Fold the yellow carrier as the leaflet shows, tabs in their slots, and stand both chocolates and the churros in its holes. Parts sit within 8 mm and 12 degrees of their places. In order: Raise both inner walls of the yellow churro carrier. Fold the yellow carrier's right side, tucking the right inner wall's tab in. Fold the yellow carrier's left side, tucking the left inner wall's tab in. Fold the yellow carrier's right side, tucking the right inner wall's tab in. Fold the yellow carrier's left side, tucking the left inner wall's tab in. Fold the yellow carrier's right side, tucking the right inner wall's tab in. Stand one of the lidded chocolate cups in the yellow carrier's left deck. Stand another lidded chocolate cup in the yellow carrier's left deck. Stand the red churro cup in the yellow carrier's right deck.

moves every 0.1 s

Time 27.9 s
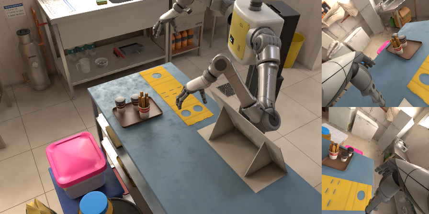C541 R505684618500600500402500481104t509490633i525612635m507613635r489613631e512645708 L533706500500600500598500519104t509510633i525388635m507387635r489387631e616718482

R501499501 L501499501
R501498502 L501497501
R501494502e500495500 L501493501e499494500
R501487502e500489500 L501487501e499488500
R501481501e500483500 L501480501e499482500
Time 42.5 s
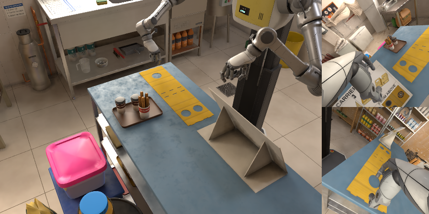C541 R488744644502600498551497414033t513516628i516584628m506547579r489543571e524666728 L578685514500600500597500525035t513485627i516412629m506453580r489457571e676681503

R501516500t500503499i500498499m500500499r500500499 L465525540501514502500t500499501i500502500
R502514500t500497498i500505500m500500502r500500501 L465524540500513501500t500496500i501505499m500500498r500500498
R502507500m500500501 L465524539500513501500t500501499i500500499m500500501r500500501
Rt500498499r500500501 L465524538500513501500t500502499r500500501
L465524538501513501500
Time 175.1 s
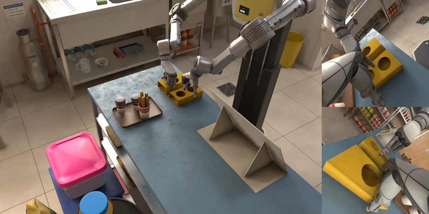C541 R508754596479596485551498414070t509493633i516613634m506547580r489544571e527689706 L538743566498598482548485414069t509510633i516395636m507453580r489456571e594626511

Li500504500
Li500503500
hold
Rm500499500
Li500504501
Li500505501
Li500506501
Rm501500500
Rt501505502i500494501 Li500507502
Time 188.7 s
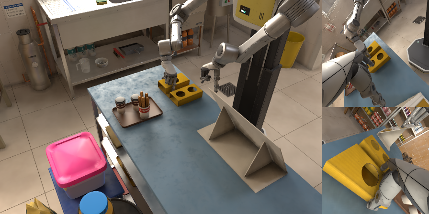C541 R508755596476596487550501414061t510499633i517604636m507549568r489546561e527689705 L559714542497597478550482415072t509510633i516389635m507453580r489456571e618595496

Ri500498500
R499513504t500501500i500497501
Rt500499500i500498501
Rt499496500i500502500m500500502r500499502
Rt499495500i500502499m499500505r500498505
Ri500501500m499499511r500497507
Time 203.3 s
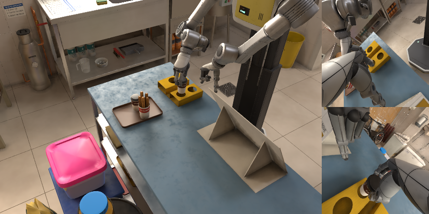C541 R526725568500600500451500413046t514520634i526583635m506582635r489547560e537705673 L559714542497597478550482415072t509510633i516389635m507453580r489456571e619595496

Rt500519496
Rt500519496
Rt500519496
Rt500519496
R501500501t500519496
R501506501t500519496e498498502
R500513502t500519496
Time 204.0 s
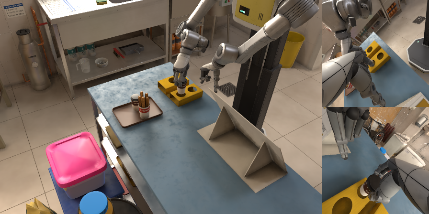C541 R526726568500600500451500413046t514520634i526583635m506582635r489547560e537704674 L559714542497597478550482415072t509510633i516389635m507453580r489456571e619595496

R500519502t500519496m500491498
R501523501t500519496
R501524501t499519496
R501521501t499519496
R501515501t499519496
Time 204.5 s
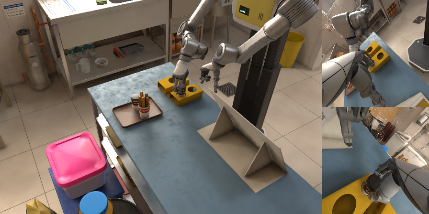C541 R526738568500600501451501413046t514520634i526583635m506582635r489547560e540706676 L559714542497597478550482415072t509510633i516389635m507453580r489456571e619595496

R501511501t499515497i499493499m500493498
Rt500505500i500498500m500497500
R501501500t500499500i500501500m500501500
hold
Ri500501500m500501500
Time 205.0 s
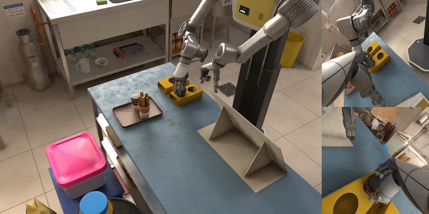C541 R526741568500600500451500413050t513518634i526584635m507584635r489547560e541707677 L559714542497597478550482415072t509510633i516389635m507453580r489456571e619595496

Rt500500499i500501500m500501500
Rt500498500i500503500m500503500
Rt499493500i500507500m500507500r500499503
Rt498490500i500509500m500509500r500499506
Ri500508500m500508500r500499506
Ri500504500r500499506
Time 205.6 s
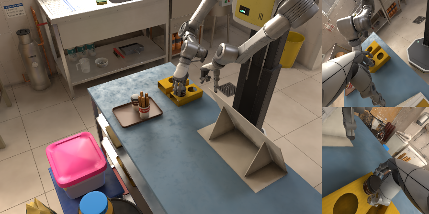C541 R526741568500600500451500413068t512509634i526594635m507593635r489546566e541707677 L559714542497597478550482415072t509510633i516389635m507453580r489456571e619595496

Ri500501500r500498505
hold
Rr500499502
hold
hold
R501485501t500497500i500503500m500503500
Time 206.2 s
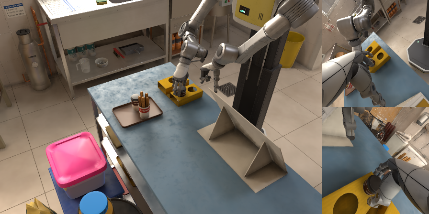C541 R526741568500600500451500413071t512507634i526595635m507595635r489543571e541707677 L559714542497597478550482415072t509510633i516389635m507453580r489456571e619595496

R501469501t499496500i500504500m500504500
R500454501500501500500
R500448500500503500500
R495444498500504500500
R488448496501505500500e476484475
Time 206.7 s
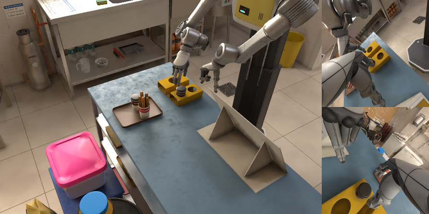C541 R525722568500600500449499414079t511504634i526599635m507599635r489543571e535704671 L559714542497597478550482415072t509510633i516389635m507453580r489456571e619595496

R471463491501505500500e474481477
R456479487501504500500
R448492485500504500500
R446496484499504500500
R445498484499505500500
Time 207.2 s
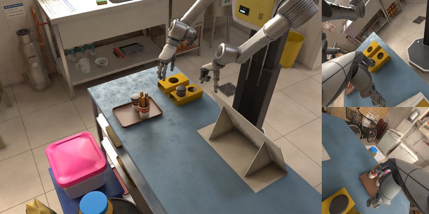C541 R506710562500600501442501418079t511503634i526599635m507599635r489543571e524695662 L559714542497597478550482415072t509510633i516389635m507453580r489456571e619595496

R444498484499505501500
R445499484500504501500
R446500485500504501500
R446503485499505501500
R449509486499505501500
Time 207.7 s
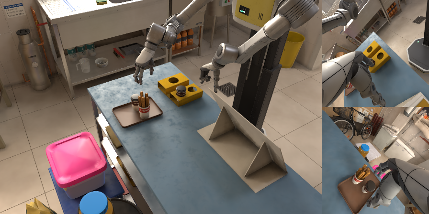C541 R475710553501600501435502424079t511503634i526599635m507599635r489543571e516685652 L559714542497597478550482416072t509510633i516389635m507453580r489456571e619595496

R463525490499505502500
R478540494499505502500
R492545498
R498537500499502501500
R501522501
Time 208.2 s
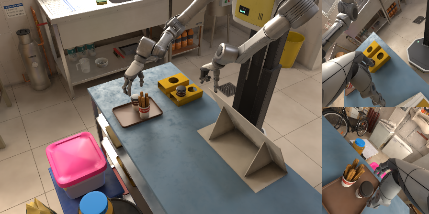C541 R464727549501600501431501428079t511503634i526599635m507599635r489543571e519686647 L559714542497597478550482416072t509510633i516389635m507453580r489456571e619595496

hold
hold
R502500501
hold
hold
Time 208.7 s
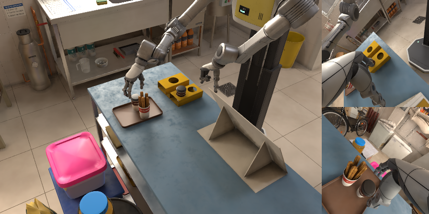C541 R464729549500600500430501428079t511503634i526599635m507599635r489543571e520687647 L559714542497597478550482415072t509510633i516389635m507453580r489456571e619595496

R501506499
R501514499t500502500i500498500m500498500
R501520499t500505500i500497500e503502495
R501520500t500502500i500498500e503502496
R501517501t500503500i500496500m500496500e503502495
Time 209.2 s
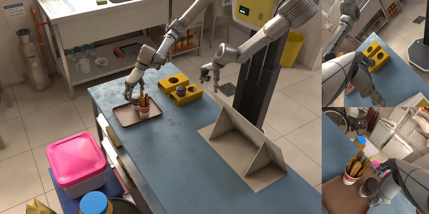C541 R464736548500600501430501428074t511506634i526597635m507597635r489543571e521688646 L559714542497597478550482415072t509510633i516389635m507453580r489456571e619595496

R501513501t500506500e504502495
R501507501t500501500i500498500m500499500e502501496
R501502501m500499500e501499496
Rt500498500e500498497
Rt500502500i500498500m500498500
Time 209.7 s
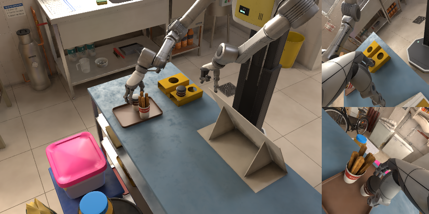C541 R464740548500600500430500428069t512508634i526594635m507594635r489543571e522689646 L559714542497597478550482416072t509510633i516389635m507453580r489456571e619595496

Rt501506500i500494500m500495500
Rt501509500i500491500m500492500
Rt502510500i500490500m500490500
Rt502510500i500490500m500490500
Rt500503500i500495500m500495500
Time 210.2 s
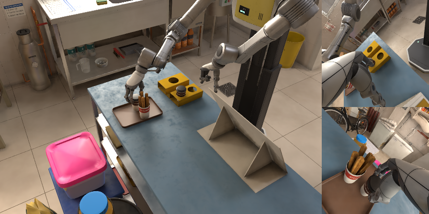C541 R464741549500600500430500428049t513518634i526583635m507583635r489543571e522689646 L559714542497597478550482415072t509510633i516389635m507453580r489456571e619595496

Ri499499500m500499500
Rt500510499i499496500m500497499r500500498
Rt501519497i499493499m500493498r500500497
Rt501520496i499491498m500491497r500500497
Rt501520496i499488498m500489497r500500497
Rt501520496m500488497r500500497
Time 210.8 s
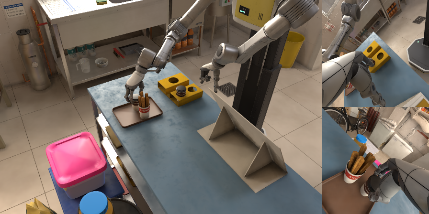C541 R464741549500600500430500428046t514520634i526582635m507583635r489544568e522689646 L559714542497597478550482415072t509510633i516389635m507453580r489456571e619595496

Rt501520496r500500497
Rt501520496r500500497
Rt501520496r500501497
R501496501t501520496r500501497
R501485501t501520496
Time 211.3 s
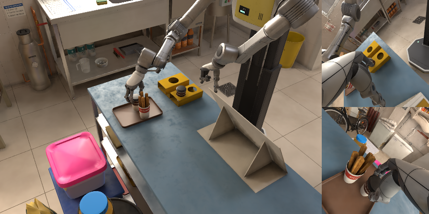C541 R464740549500600500430500428046t514520634i526581636m507582635r489544563e522689646 L559714542497597478550482415072t509510633i516389635m507453580r489456571e619595496

R501470500t501520496r500501498
R501455500500495501500t501520496
R503447501500489500500t501520496r500501499
R512447505500484500500t501520496r499501499
R524454509500482500500t501520496
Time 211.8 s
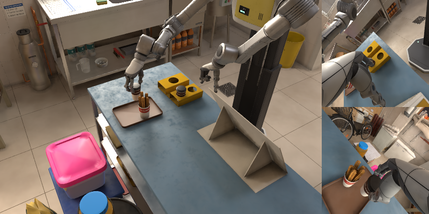C541 R465720549499600500440500420046t514520634i526581636m507582635r489546560e516684650 L559714542497597478550482415072t509510633i516389635m507453580r489456571e619595496

R538472515500482499500t501520496
R548487519500483499500t501520496m500489498e498503528
R553497521501484499500t501520496
R555498520501485499500t501520496
R556500520501485498500t501520496
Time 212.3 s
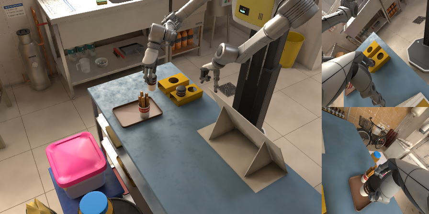C541 R485712557499600500463499407046t514520634i526581636m507582636r488546560e515686665 L559714542497597478550482415072t509510633i516389635m507453580r489456571e619595496

R555500520500485499500t501520496
R555500521500485499500t501520496
R554499521501485499500t501520496
R554499520501485499500t501520496
R555499520501485499500t501520496
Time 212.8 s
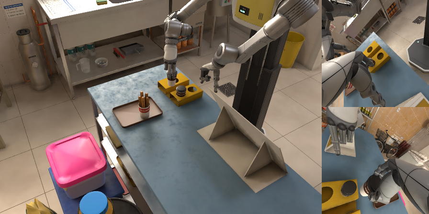C541 R515712568498600500490500400046t514520634i526581636m507582636r488546560e519690677 L559714542497597478550482415072t509510633i516389635m507453580r489456571e619595496

R556500521501485498500t501520496
R554502520500484498500t501520496
R550512518500483499500t501520496
R543522516500483499500t501520496
R526530510501486499500t501520496
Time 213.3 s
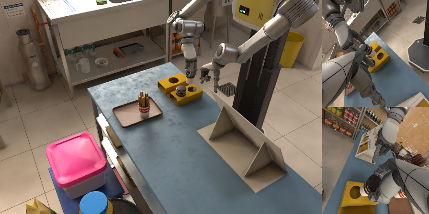C541 R540717578499600500518500402046t514520634i526581636m507582636r488546560e524693685 L559714542497597478550482415072t509510633i516389635m507453580r489456571e619595496

R511531504501490499500t501520496
R502520501t501520496m499489497
Rt501520496
Rt501520496
Rt501520496
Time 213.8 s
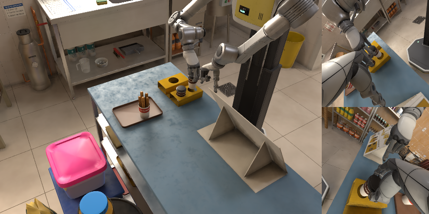C541 R542726579500600500527501404046t514520634i526581636m506582636r488546560e525694687 L559714542497597478550482415072t509510633i516389635m507453580r489456571e619595496

R502500500t501520496m500489497
R502505500t501520496
R502511499t501520496
R502519500t501520496
R501523500t501520496
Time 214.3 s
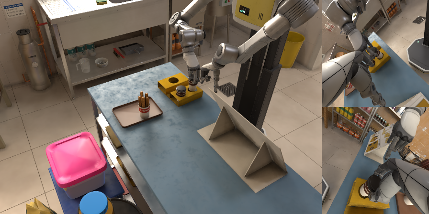C541 R543730579500600501527501404046t514520634i526581636m506582636r488546560e527695688 L559714542497597478550482415072t509510633i516389635m507453580r489456571e619595496

R501523501t501520496
R501520501t501520496
R502516501t501520496
R501511500t500515498i499491499m500492498
R501505500t500505499i500497499m500497499
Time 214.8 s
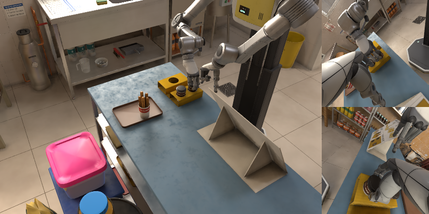C541 R543740579500600500527500404046t513520634i526581636m506582636r488546560e531698689 L559714542497597478550482415072t509510633i516389635m507453580r489456571e619595496

Rt500499500i500501500m500501500
hold
Ri500501500m500501500
Rt500500499i500501500m500501500
Rt500498500i500503500m500503500
Rt499494500i500507500m500507500r500499503
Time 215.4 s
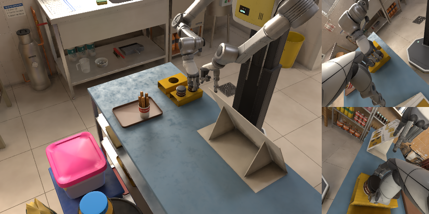C541 R543741579500600500527500404053t513516634i526585636m506586636r488546560e531698689 L559714542497597478550482415072t509510633i516389635m507453580r489456571e619595496

Rt498491500i500509500m500509500r500499506
Rt499492500i499508500m500508500r500499507
Rr501499506
Rr501499505
Ri500501500
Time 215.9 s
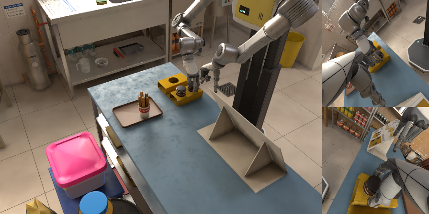C541 R543741579500600500527500404071t511507634i525594636m506595636r489544570e531698689 L559714542497597478550482415072t509510633i516389635m507453580r489456571e619595496

Rr500499502
hold
hold
R501485501t499497500i500504500m500503500
R501470501499501500500t499494500i500507500m500506500
R500455500498505497500e492495497
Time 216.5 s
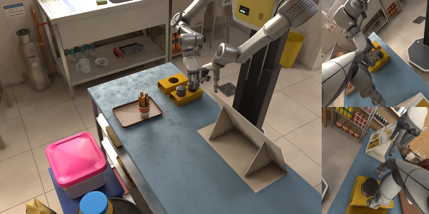C541 R543733579500600499525499403080t511503634i525600636m507599636r489543571e529697689 L559714542497597478550482415072t509510633i516389635m507453580r489456571e619595496

R499448500498511494500
R496447499497515492500
R490452497497517491500
R478466492496518491500
R466479486496518491500
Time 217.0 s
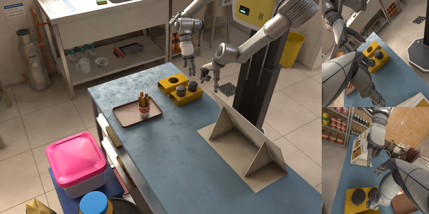C541 R537711576514599492497492400084t510501634i525601636m507601636r489543571e527696687 L559714542497597478550482415072t509510633i516389635m507453580r489456571e619595496

R455491481496517491500
R449497479496517491500
R447500479496517491500
R447500479496518492500
R448499479496518492500
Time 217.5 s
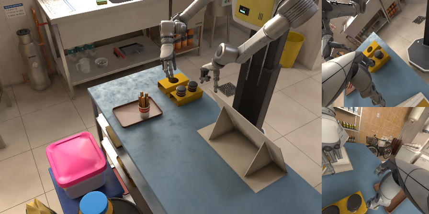C541 R511709565526594480466489407084t510501634i525601636m507601636r489543571e525695681 L559714542497597478550482416072t509510633i516389635m507453580r489456571e619595496

R448500479496518492500
R447500479496518492500
R447501479496518492500
R447500479496518493500
R448501479496518493500
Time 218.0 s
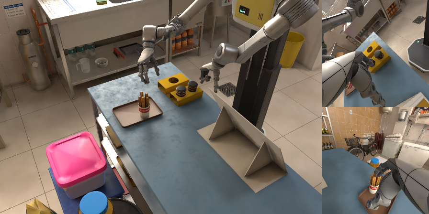C541 R484709553533588465438492422084t510501634i525601636m506601636r489543571e522693668 L559714542497597478550482416072t509510633i516389635m507453580r489456571e619595496

R453506481496518492500
R461514484496519492500
R474527488496519493500
R488538492497517493500
R499540493498513495500
